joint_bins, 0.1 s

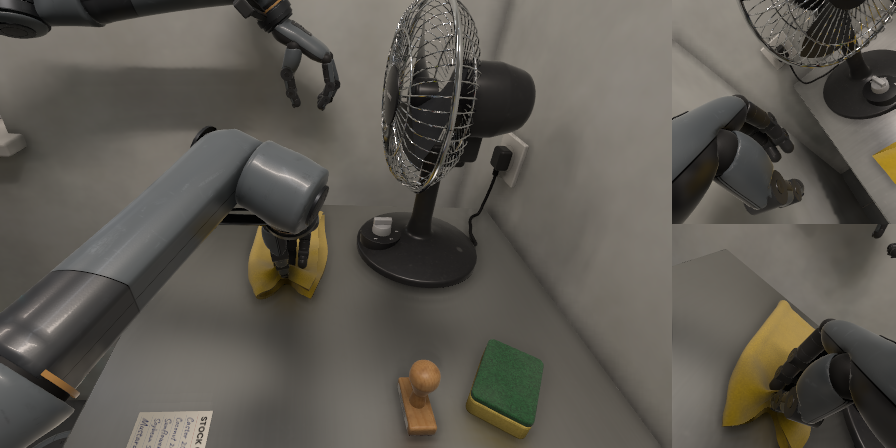R joints -6 49 4 118 70 -68 -28, 491 -328 35, 5 4 -100, 72 69 6, 0, tips 15 36 123, 24 51 124, 6 53 126, -13 48 121. L joints 84 3 -47 43 59 -64 5, 711 -159 201, 1 0 -100, -70 71 -1, 30, tips 17 -24 123, 26 -70 125, 6 -70 124, -15 -70 121. Torso joints 727. Camera 192 -670 403, 65 53 -55, 66 -75 6

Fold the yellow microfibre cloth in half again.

134 130 127 129 129 124 134 0 128 128 128 128 128 128 128 128 128 128 128 128 128 128 128 127 128 128 128 81 128 128 128 128 128 128 128 128 128 128 128 128 128
